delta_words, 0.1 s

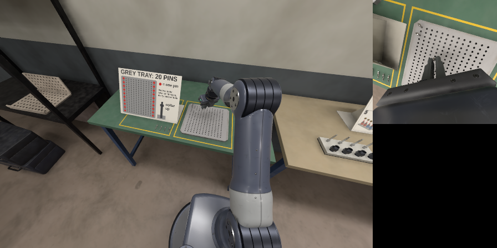R 115 572 627, -18 93 31, 94 6 34, 7. Base. Camera 665, 0 77 64, 100 0 0

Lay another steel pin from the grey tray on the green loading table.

R right 46 up 6 near 25 tipnear 6 cw 6 tipright 1 close 2 B500500500
